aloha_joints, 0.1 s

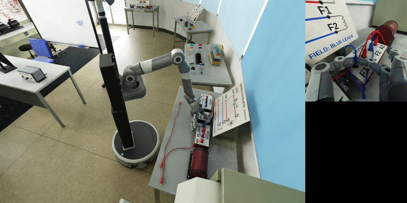R joints 12 63 -7 102 -124 72 -121, 561 -415 80, 9 -94 -32, -100 -8 -4, 6, tips 0 -17 157, 30 95 176, 0 12 160, -30 94 176. Torso joints 814. Base. Camera -4 -1007 1062, 16 70 -70, 97 -25 -3
[0.211, 1.107, -0.118, 1.783, -2.171, 1.252, -2.107, 0.04, 0.000, -0.017, 0.157, 0.030, 0.095, 0.176, 0.000, 0.012, 0.160, -0.030, 0.094, 0.176, 0.814, 0.000, 0.000, 0.000]

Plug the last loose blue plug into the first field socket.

[0.211, 1.131, -0.118, 1.766, -2.171, 1.249, -2.101, 0.00, 0.000, -0.005, 0.150, 0.030, 0.095, 0.176, 0.000, -0.011, 0.145, -0.030, 0.094, 0.176, 0.814, 0.000, 0.000, 0.000]
